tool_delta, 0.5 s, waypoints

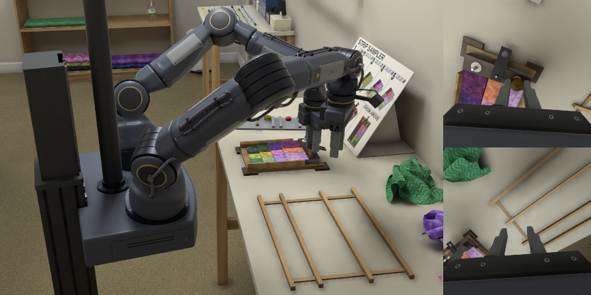R 280 613 1263, 0 100 0, -41 0 -91, 37. L 261 719 1505, 0 100 0, 40 0 -92, 24. Base. Camera 1629, -1 43 90, 100 1 0

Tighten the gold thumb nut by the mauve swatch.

R500500500500500499500 L499500500500500500515 B500500500
